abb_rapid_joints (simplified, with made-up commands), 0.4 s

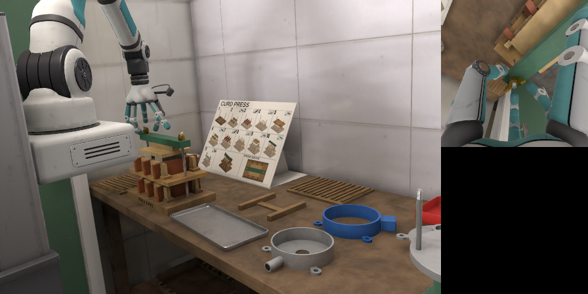R joints -40 26 107 0 47 -126, 453 333 223, 0 0 -100, -97 25 0, 49, tips 0 -33 147, 113 -37 129, 19 26 147, -19 26 146, -111 -36 131. Torso joints 754. Base. Camera -241 -822 423, 65 73 -21, 73 -67 -9
MoveAbsJ [-40.2,25.8,107.1,0.2,46.8,-125.7], v10, fine, tool0;
g_MoveTo 49.1;
Set_thumb [0.0,-32.5,146.6];
Set_index [112.6,-36.8,129.4];
Set_middle [19.1,26.1,146.6];
Set_ring [-19.5,26.4,146.2];
Set_little [-111.1,-36.0,130.8];
Set_torso [753.8];
Set_base [0.0,0.0,0.0];

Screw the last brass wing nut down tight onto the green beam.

MoveAbsJ [-40.3,25.9,106.9,0.2,46.9,-122.4], v10, fine, tool0;
g_MoveTo 40.0;
Set_thumb [0.0,-27.5,146.6];
Set_index [112.0,-36.7,129.8];
Set_middle [16.1,22.1,146.6];
Set_ring [-17.5,23.4,146.1];
Set_little [-113.3,-36.7,128.7];
